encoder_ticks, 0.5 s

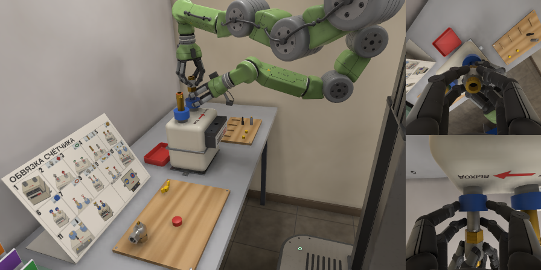R joints -14 -23 36 97 149 58 92, 602 -123 959, 88 0 -48, 0 100 1, 43, tips 18 -30 145, 18 29 145, -18 17 145, -18 -18 144. L joints -31 59 32 6 139 120 -143, 611 -124 1024, 0 -1 -100, -68 -73 1, 10, tips 19 12 146, 18 -14 146, -18 -13 146, -18 13 146. Torso joints 735. Base. Camera 147 891 1370, 35 -81 -46, -93 -36 -7
1890,1792,2454,3147,3740,2711,3091,43,18,-30,145,18,29,145,-18,17,145,-18,-18,144,1695,2718,2412,2121,3634,3415,426,10,19,12,146,18,-14,146,-18,-13,146,-18,13,146,735,0,0,2048

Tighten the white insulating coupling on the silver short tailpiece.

1891,1795,2449,3144,3740,2700,3094,28,18,2,132,19,-17,122,-17,-22,121,-17,17,124,1695,2714,2396,2156,3622,3436,562,18,19,18,146,18,-19,146,-18,-19,146,-18,19,147,735,0,0,2048
